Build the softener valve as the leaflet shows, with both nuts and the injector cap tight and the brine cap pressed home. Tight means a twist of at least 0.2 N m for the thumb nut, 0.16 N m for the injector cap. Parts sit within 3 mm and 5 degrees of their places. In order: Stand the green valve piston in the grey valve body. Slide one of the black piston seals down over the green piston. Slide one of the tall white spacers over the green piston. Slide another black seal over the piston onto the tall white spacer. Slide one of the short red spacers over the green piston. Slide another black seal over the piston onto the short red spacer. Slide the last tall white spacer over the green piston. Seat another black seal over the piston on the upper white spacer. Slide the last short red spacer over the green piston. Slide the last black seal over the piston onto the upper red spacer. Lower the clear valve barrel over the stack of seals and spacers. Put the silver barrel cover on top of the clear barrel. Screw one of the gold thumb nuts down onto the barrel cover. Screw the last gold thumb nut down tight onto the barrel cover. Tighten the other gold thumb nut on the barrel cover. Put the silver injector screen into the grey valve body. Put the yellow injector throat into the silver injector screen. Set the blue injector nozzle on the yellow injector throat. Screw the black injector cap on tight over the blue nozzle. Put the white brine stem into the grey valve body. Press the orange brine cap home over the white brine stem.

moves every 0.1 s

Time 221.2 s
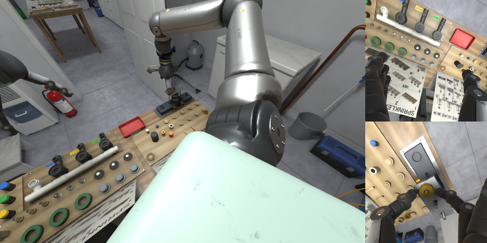C552 R478619405500600500473500596032t500474645i523600632m500524647r477601631e538524367 L401566316500600500554500584126t500576645i523426647m500426647r477426647e424498243

R501499499500455500500r500503498
R500498499500450500500i500502498
R501499498500448500500r500502498
R501499498500448501500i500502498
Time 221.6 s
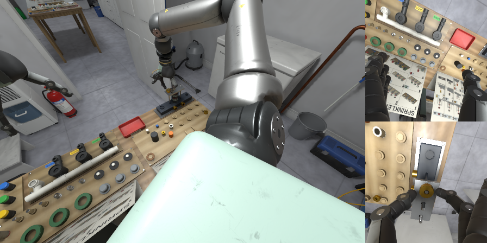C552 R478619405500600500416500554032t500474645i523599632m500524647r477602629e537521366 L401566316500600500554500584126t500576645i523426647m500426647r477426647e424498243

R500499499500448501500i500504496
R500499499501448500500
R501498499501448500500i500504496
R501498498500448500500
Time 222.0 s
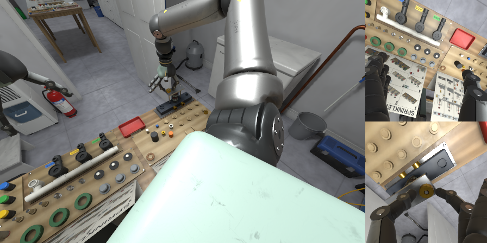C552 R478619405500600500403499477032t500474645i523599632m500524647r477602629e535516365 L401566316500600500554500584126t500576645i523426647m500426647r477426647e424498243

R500498498500448500500
R500499498500448500500
R500499499501448500500
R501498499501448500500
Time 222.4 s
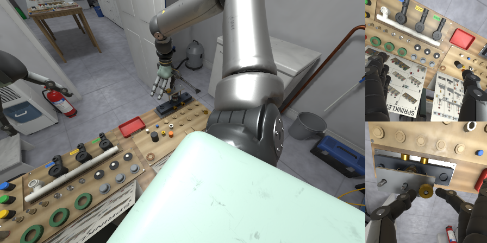C552 R478619405500600500448500415032t500474645i523599633m500524647r477602629e531511362 L401566316500600500554500584126t500576645i523426647m500426647r477426647e424498243

R501497498500448500500
R500498498500448500500
R500499498500448501500
R501499499500448501500
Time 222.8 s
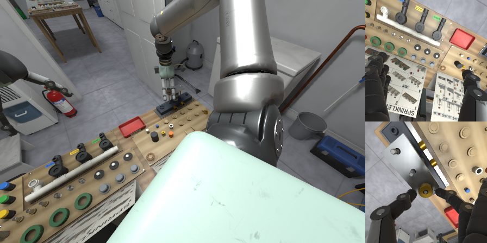C552 R478619405500600499524500403032t500474645i523599633m500524647r477602629e527506360 L401566316500600500554500584126t500576645i523426647m500426647r477426647e424498243

R501499499500448500500e492497497
R500499499501448500500e497502501
R500499498501448500500e498502501
R501498498500448500500e497501500
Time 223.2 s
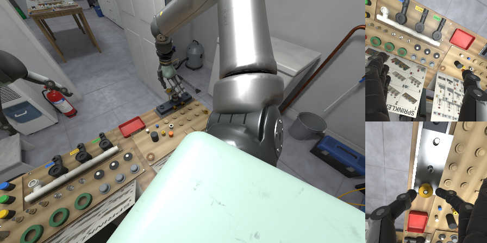C552 R478619405500600500585500448032t500474645i523599633m500524647r477602629e526504359 L401565316500600500554500584126t500576645i523426647m500426647r477426647e424498243

R501498499500448500500e498503501
R500498499500457501500
R500499498500468500500e497500501
R501501498501482500500i500504496
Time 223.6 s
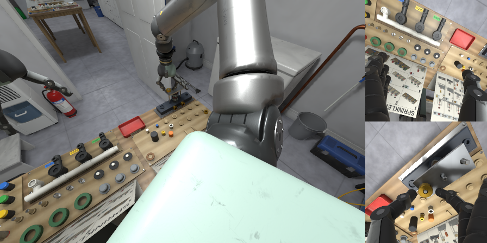C552 R478618405500600499600500505032t500474645i523599633m500524647r477602629e526504359 L401565316500600500554500584126t500576645i523426647m500426647r477426647e424497243

R501504498e501508505
R501506498500499500500
R500505499
Ri500504496
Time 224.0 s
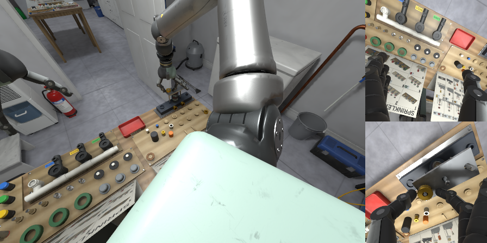C552 R478621405500600500599500516032t500474645i523598633m500524647r477602629e526506360 L401565316500600500554500584126t500576645i523426647m500426647r477426647e424498243

hold
R501499498
R501499498
Rt500501500m500499500
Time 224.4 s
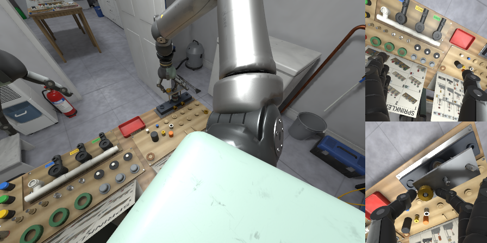C552 R478621405500600500599500516032t500474645i523598633m500524647r477602629e526506360 L401565316500600500554500584126t500576645i523426647m500426647r477426647e424498243

Rt500504500m500496500
R500499498t500508500m500492500
Rm500495500
Rt500505500m500495500
Rt500502499m500496499
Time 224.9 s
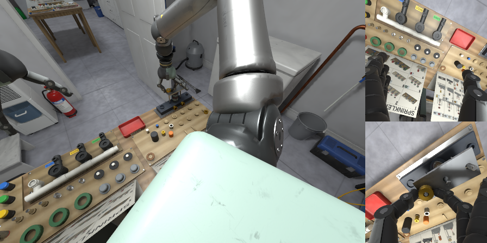C552 R478621405500600500599500516023t500479645i523598633m500520647r477602629e526506360 L401565316500600500554500584126t500576645i523426647m500426647r477426647e424498243

Rt500509496i500502498m500485494r500496503
Rt500516494i500499501m500475489r500494505
Rt500519492i500496503m500472486r500494505
Ri500495504m500472487r500494505
Ri500495504r500494505
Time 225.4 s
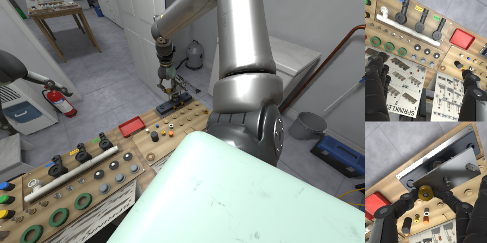C552 R478621405500600500599500516020t500480645i523594636m500518646r477596634e526506360 L401565316500600500554500584126t500576645i523426647m500426647r477426647e424498243

Ri500494504r500493505
Ri500496502r500493504
Ri500498502r500493504
Ri500496502r500493504
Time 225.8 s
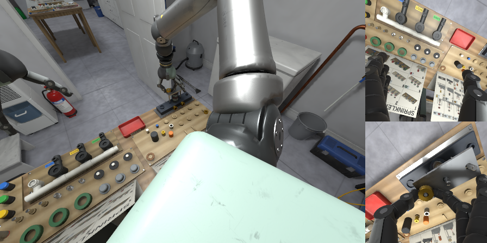C552 R478621405500600500599500516020t500480644i523588640m500518646r477589639e526506360 L401565316500600500554500584126t500576645i523426647m500426647r477426647e424498243

R500498499500503500500i500494503r500493504
R500498499500507500500i500495503r500493504
R500498498500511500500i500495503
R500498498500515500500i500495502r500496502
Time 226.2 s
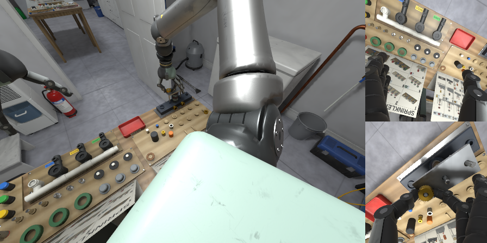C552 R478621405500600500600500506020t500480644i523584643m500518646r477581644e527507360 L401565316500600500554500584126t500576645i523426647m500426647r477426647e424498243

R501499499500517500500i500497501
R500499499500517500500
R500498499501517500500i500498501
R501498499501517500500
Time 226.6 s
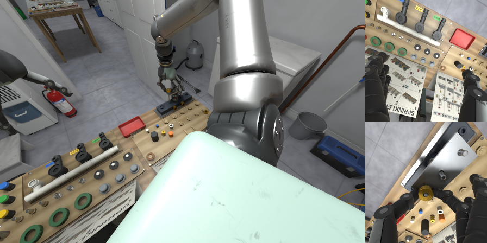C552 R478621405500600500598500481020t500480644i523580644m500518646r477579645e528509361 L401565316500600500554500584126t500576645i523426647m500426647r477426647e424498243

R501499499500514500500
R501499499500510500500
R501498498500506500500
hold
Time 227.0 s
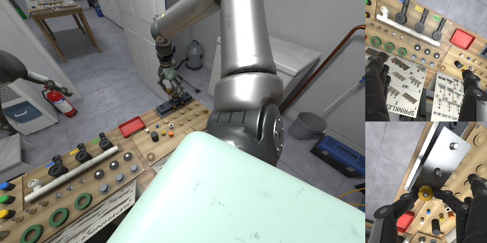C552 R478621405500600500594500465020t500480644i523578645m500518646r477579645e529510362 L401565316500600500554500584126t500576645i523426647m500426647r477426647e425498243

hold
hold
hold
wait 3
R501499499500508500500
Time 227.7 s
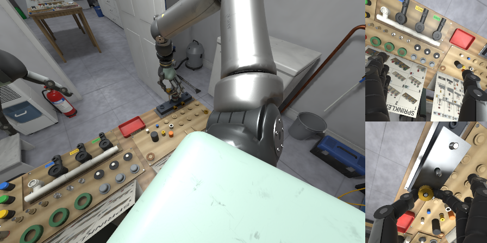C552 R478621405500600500594500465020t500480644i523578645m500517646r477579645e529509362 L401565316500600500554500584126t500576645i523426647m500426647r477426647e425498243

R501499499500516500500
R501498499500525500500
R501498498500531500500
R501499498500534500500
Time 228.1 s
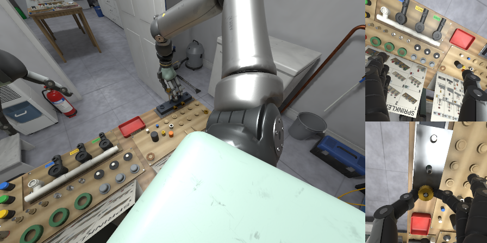C552 R478621405500600500572500430020t500480644i523578645m500517646r477579645e531512363 L401565316500600500554500584126t500576645i523426647m500426647r477426647e425498243

R501499498500535500500
R501499498500535500500
R501499498500534500500
R501499498500534500500
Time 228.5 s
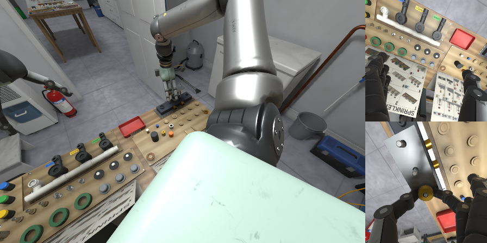C552 R478621405499600500526500404020t500480644i523578645m500517646r477579645e534515364 L401565316500600500554500584126t500576645i523426647m500426647r477426647e425498243

R501499497500535500500
R501499497499535500500
R501499498499535500500e500510505
R501499498500534499500
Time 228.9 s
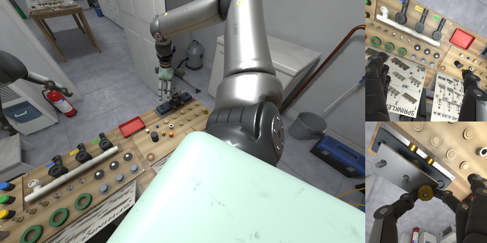C552 R478622405499600500474500403020t500480644i523578645m500517646r477579645e536519366 L401566316500600500554500584126t500576645i523426647m500426647r477426647e424498243

R501499498500535499500
R501499498499535500500
R501499498499534501500
R501499497500527500500
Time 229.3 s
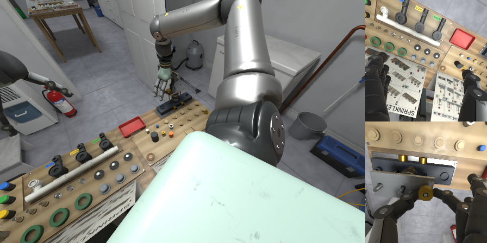C552 R478622405499600500430499428020t500480644i523578645m500517646r477579645e537522367 L401566316500600500554500584126t500576645i523426647m500426647r477426647e424498243

R501499497500519500500
R500499497500510500500
hold
hold
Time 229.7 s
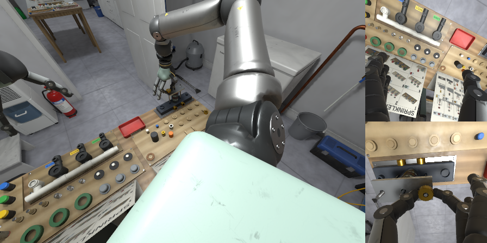C552 R477622405500600500421500438020t500480644i523578645m500517646r477579645e537522367 L401566316500600500554500584126t500576645i523426647m500426647r477426647e424498243

R501499497499507500500
R501499497499516500500
R501499497500524500500
R501499497500531500500
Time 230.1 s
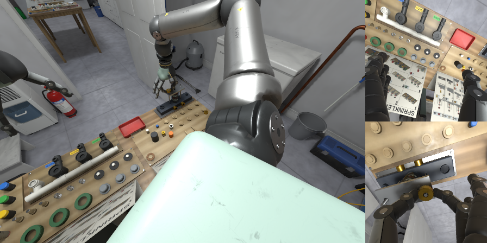C552 R478622405500600500407500462020t500480644i523578645m500517646r477579645e537523367 L401566316500600500554500584126t500576645i523426647m500426647r477426647e424498243

R501499497500534501500
R501499497500534501500
R501499497499535500500e497501500
R500499497499535500500
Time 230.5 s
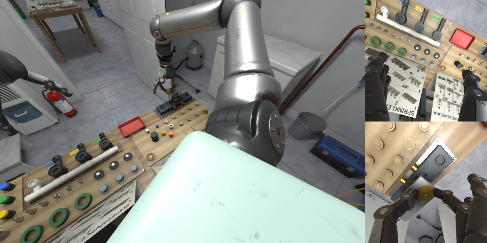C552 R478621405500600500401500515020t500480644i523578645m500518646r477579645e537524367 L401565316500600500554500584126t500576645i523426647m500426647r477426647e424497243

R500498497500534500500
R500498497500534500500e497498500
R500498497500534500500
R500498497500535500500
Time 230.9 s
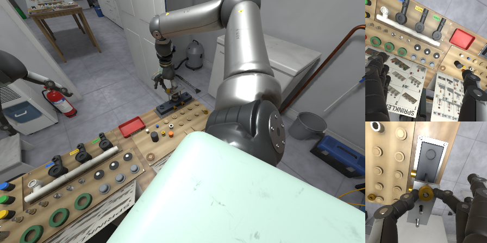C552 R478622405500600500422500562020t500480644i523578645m500518646r477579645e537525367 L401565316500600500554500584126t500576645i523426647m500426647r477426647e424498243

R500498497500534501500e497499500
R500498497500535501500
R499498498500534500500
R499499498500533500500
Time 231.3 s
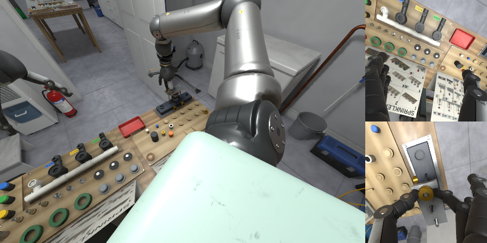C552 R478622405500600500463500593020t500480644i523578645m500518646r477579645e538525368 L401565316500600500554500584126t500576645i523426647m500426647r477426647e424498243

R499498498500528500500
R499498498500519500500
R499498498500510501500
hold
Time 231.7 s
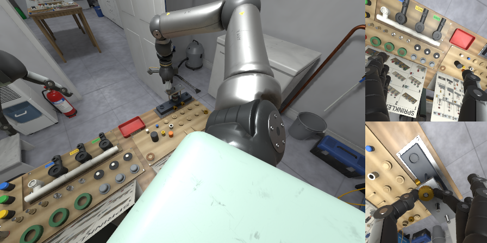C552 R478621405500600500488500599020t500480644i523578645m500518646r477579645e538526368 L401565316500600500554500584126t500576645i523426647m500426647r477426647e424498243

hold
Rt500514495m500479492
Rt500505499m500493498
Rt500499500m500500501
Rm500501500
Rt500499500
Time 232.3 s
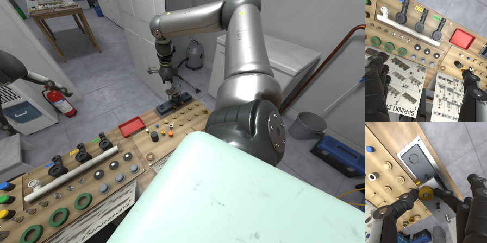C552 R478621405499600500487500599024t500478645i523578645m500520647r477579645e538526368 L401565316500600500554500584126t500576645i523426647m500426647r477426647e424498243

Rm500500499
Rt500497499m500502499
Rt500496499m500503499
Rm500503500
Rt500498500i500507496m500503500r500507496
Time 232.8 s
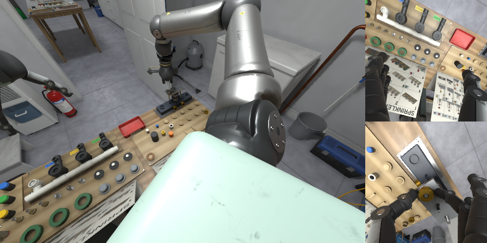C552 R477621405499600500487500599028t500476644i523578645m500522646r477579645e538526368 L401565316500600500554500584126t500576645i523426647m500426647r477426647e424498243

Rt500499501i500514492r500514492
R501494498i500517490r500515491
R501490497500498500500i500513491r500515490
R501492497500489500500i500511492r500512491
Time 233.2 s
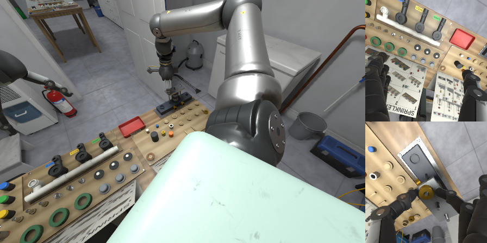C552 R478620405499600500487500599032t500474645i523592638m500524646r477591638e539526368 L401565316500600500554500584126t500576645i523426647m500426647r477426647e424498243

R501496498500478499500i500509493r500509493
R501498498500464500500i500506496
R500499499500454500500i500504497m500500501
R500499499500449500500r500501499
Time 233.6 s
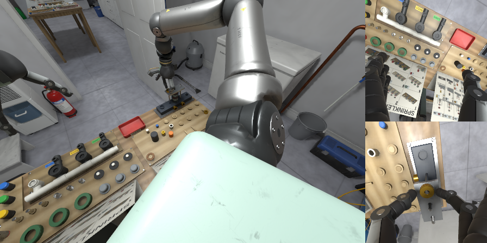C552 R478619405500600500439500580032t500474645i523602630m500524646r477602630e538523367 L401565316500600500554500584126t500576645i523426647m500426647r477426647e424498243

R500499498500448500500r500501499
R500498498501448500500
R501498499501448500500
R501499498500448500500
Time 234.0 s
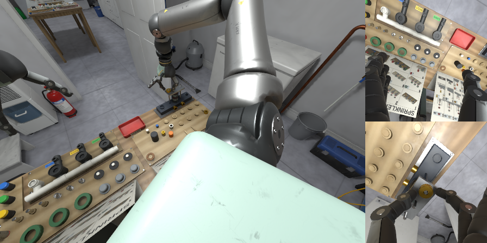C552 R478619405500600500401500513032t500474645i523603629m500524647r477602629e536518366 L401565316500600500554500584126t500576645i523426647m500426647r477426647e424498243

R501499498500448500500
R501499499500448500500
R501498499500448500500
R501498498500449500500
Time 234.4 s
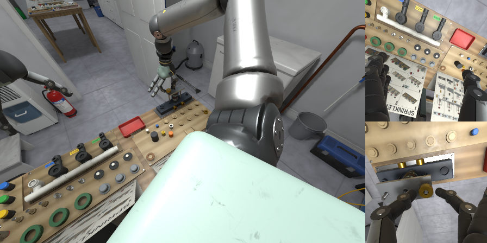C552 R478619405500600500421500438032t500474645i523603629m500524647r477603629e533514364 L401565316500600500554500584126t500576645i523426647m500426647r477426647e424498243

R500498498500448501500
R500499499500448501500
R501499499501449500500
R501499499501449500500
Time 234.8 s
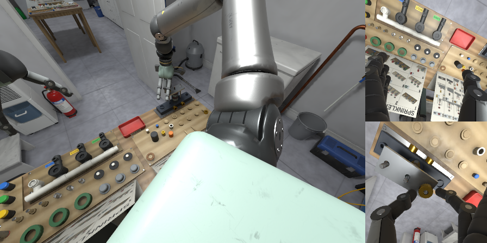C552 R478619405500600500488500401032t500474645i523603629m500524647r477603629e530509361 L401565316500600500554500584126t500576645i523426647m500426647r477426647e424498243

R500498498500448500500
R500498498500448500500
R500499498500448500500e493497498
R500499499501448501500e498502501
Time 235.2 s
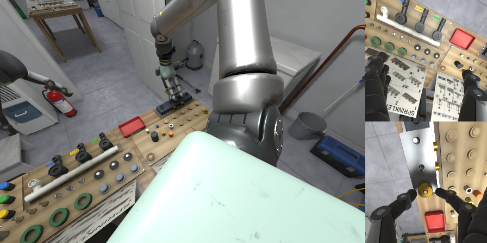C552 R478619405500600499555499416032t500474645i523603629m500524647r477603629e526505359 L401565316500600500554500584126t500576645i523426647m500426647r477426647e424498243

R501499499500449501500e498502501
R501499499500449500500e497501501
R500499498501449500500e497501501
R500498498501459500500e498502501
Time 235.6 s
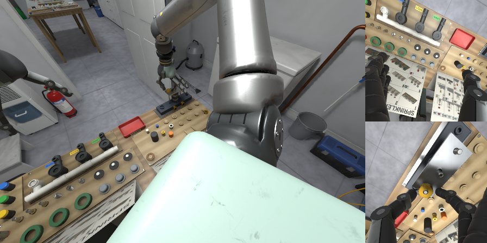C552 R478619405500600500599500488032t500474645i523603629m500524647r477603629e526505359 L401565316500600500554500584126t500576645i523426647m500426647r477426647e424498243

R501498499500470500500
R501501499500484500500
R500505499
R500505498
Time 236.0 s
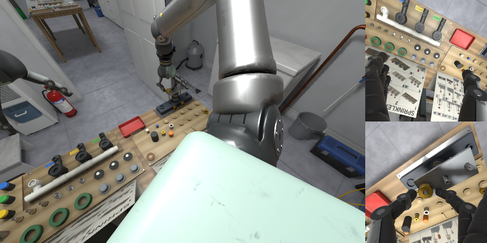C552 R478620405500600500599500517032t500474645i523603629m500524647r477603629e525505359 L401565316500600500554500584126t500576645i523426647m500426647r477426647e424498243

R501504498
hold
hold
Rm500501500
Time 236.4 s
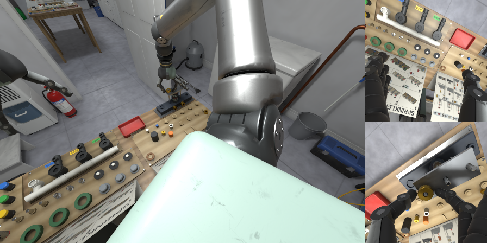C552 R478621405500600500599500516032t500474645i523603629m500524647r477603629e525505359 L401565316500600500554500584126t500576645i523426647m500426647r477426647e424498243

hold
Rt500502500m500498500
Rt500505500m500495500
Rt500508500m500492500
R500500499t500505500m500496500
Rt500499500m500495500
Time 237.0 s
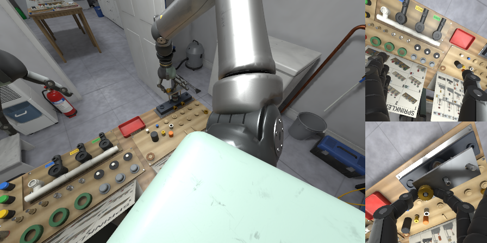C552 R478621405500600500599500516023t500478645i523603629m500519646r477603629e525505359 L401565316500600500554500584126t500576645i523426647m500426647r477426647e424498243

Rt500504498m500494498r500499501
Rt500511496i500497503m500484494r500495504
Rt500519493i500494505m500475489r500494505
R500499499t500520492i500492506m500473487r500494505
Ri500493505m500474488r500494505
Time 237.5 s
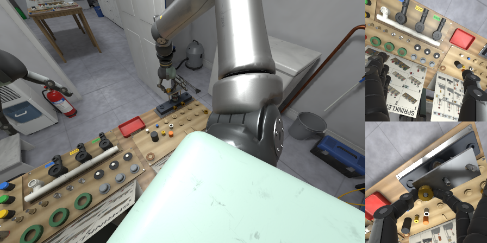C552 R478621405500600500599500516020t500480645i523598634m500517646r477598633e525505359 L401565316500600500554500584126t500576645i523426647m500426647r477426647e424498243

Ri500494505r500494505
Ri500493504r500493505
Ri500493504r500493505
Ri500496503r500496503
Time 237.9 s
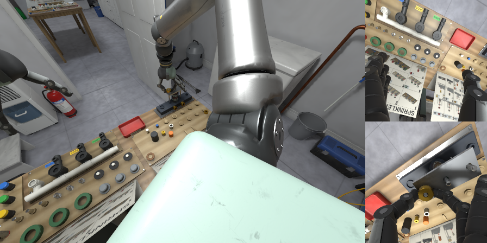C552 R478621405500600500599500516020t500480644i523589640m500517646r477590639e525505359 L401565316500600500554500584126t500576645i523426647m500426647r477426647e424498243

R501499499500501500500r500496503
R500499499500506500500
R500499499500513500500i500502499r500499500
R500498499500522501500
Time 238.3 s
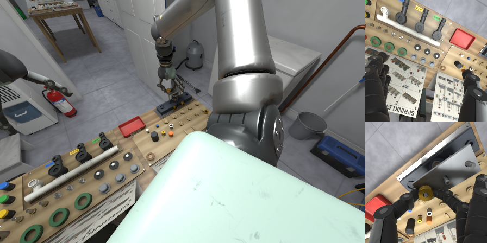C552 R478621405500600500600500506020t500480644i523589640m500518646r477587641e525506360 L401565316500600500554500584126t500576645i523426647m500426647r477426647e425498243

R500498499500529501500
R500499499500531500500
R501499500501531499500
R501499502501532499500
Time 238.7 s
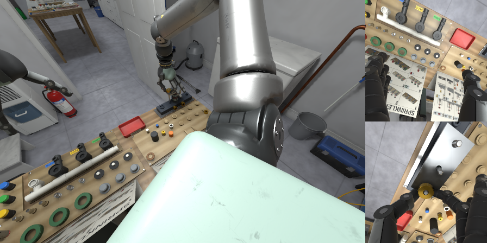C552 R477621405500600499595500469020t500480644i523588640m500517646r477583644e528509362 L401565316500600500554500584126t500576645i523426647m500426647r477426647e424498244

R502499504501533500500
R505499505501533499500
R507499506501532499500
R509499507501526498500t500517493m500478489
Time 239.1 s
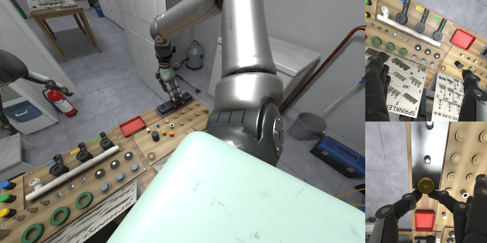C552 R477621404498600499566500425005t500487642i523589640m500509643r477583644e532512364 L402565316500600500554500584126t500576645i523426647m500426647r477426647e426498244

R510499507501519498500t500513495
R511499506501511498500m500481491
Rt500510496m500483492
Rt500509497m500484493
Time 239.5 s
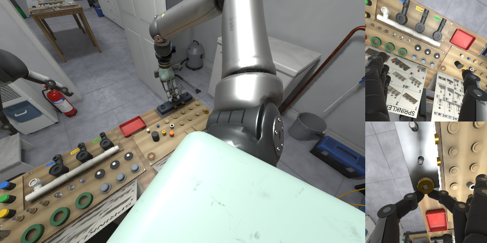C552 R476621404499600499553500415005t500487643i523589640m500510644r477583644e533513364 L402565316500600500554500584126t500576645i523426647m500426647r477426647e426498244

Rt500507497m500487494
R513500505501502499500t500506498m500489496
R513500505501508499500t500505498m500491496
R513500505501515498500t500504498m500493497
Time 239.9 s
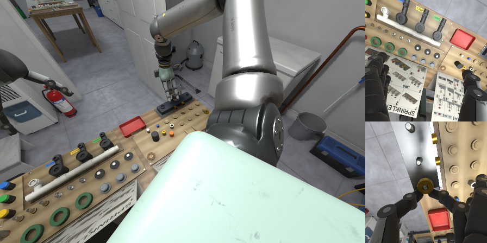C552 R476621404498600499546500411008t500486644i523589640m500511645r477583644e534513364 L402565316500600500554500584126t500576645i523426647m500426647r477426647e426498244

R513501504500522498500t500503499m500494498
R512500503500529498500t500503499m500495498
R512501502500532498500t500505498m500493497r500506496
R512501501500532498500m500492497
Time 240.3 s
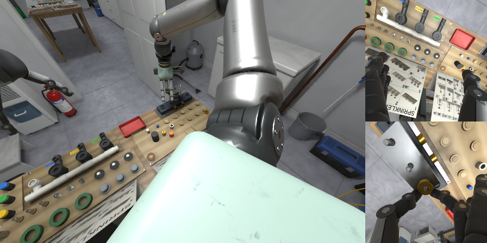C552 R476621405498600500506500400012t500483645i523589640m500514646r477583643e535515365 L402565316500600500554500584126t500576645i523426647m500426647r477426647e426497243

R512501500500532498500
R512501498499532498500m500490496r500505497
R512501497499532498500t500506498
R511501496499531498500
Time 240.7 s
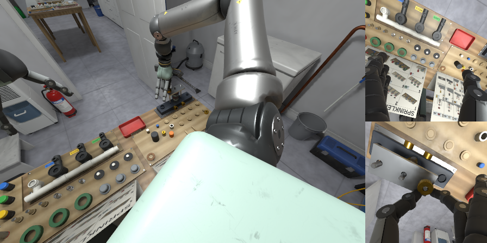C552 R476621406498600500460499408012t500483644i523589640m500514646r477587641e536518365 L402565316500600499554500584126t500576645i523426647m500426647r477426647e426497242

R511501494499526498500
R511501493499518498500m500490496
R510501493499510498500
hold
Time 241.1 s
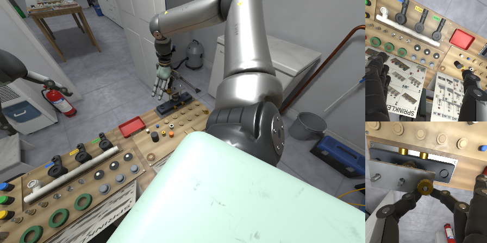C552 R476621406498600501440499420012t500483644i523589640m500514646r477588641e537519365 L402565315500600500554500584126t500576645i523426647m500426647r477426647e425497242

hold
R510501492498507498500
R509501492498514498500
R509501491499522498500e499508503
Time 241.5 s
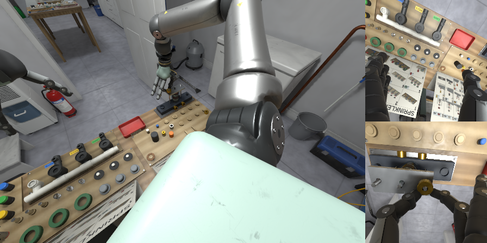C552 R476621406498600501429499429012t500483645i523589640m500513646r477588641e536520365 L402565315500600500554500584126t500576645i523426647m500426647r477426647e425497242

R509501490499528498500
R508501490498531499500
R507501489498531499500
R507501489498531499500
